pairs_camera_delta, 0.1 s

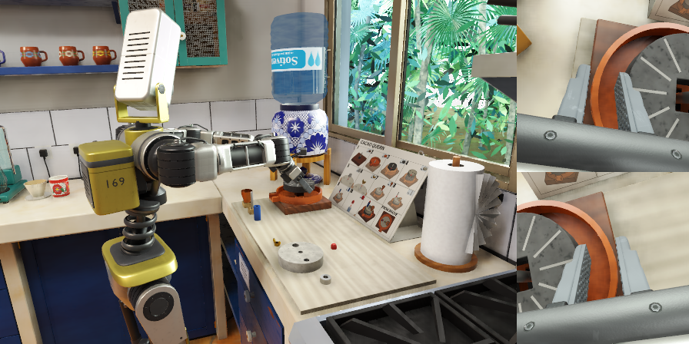R 191 64 1337, 65 68 34, 23 25 -94, 27. L 143 22 1499, 64 68 35, 24 26 -94, 26. Base. Camera 531, -4 -96 -27

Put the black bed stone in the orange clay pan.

R: position x=-9 y=-3 z=+10 rotation rx=+1.9 ry=-1.0 rz=+0.0 grip=+4 | L: position x=+6 y=+3 z=-19 rotation rx=-1.5 ry=+3.1 rz=-0.1 grip=+4 | base forward=+0 left=+0 turn_left=+0.0
